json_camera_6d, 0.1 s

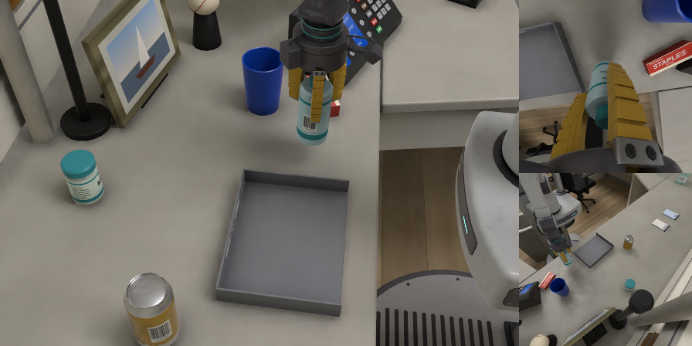R 96 -121 1015, 0 67 74, 6 -74 67, 53. Camera 1541, 0 -67 -74
{"arm": {"position": [0.096, -0.121, 1.015], "rotation": [-0.998, -0.041, 0.044, 0.059, -0.737, 0.674], "gripper": 0.053}}

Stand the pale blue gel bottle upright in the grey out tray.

{"arm": {"position": [0.073, -0.099, 0.979], "rotation": [-0.997, 0.056, -0.045, -0.071, -0.736, 0.673], "gripper": 0.044}}
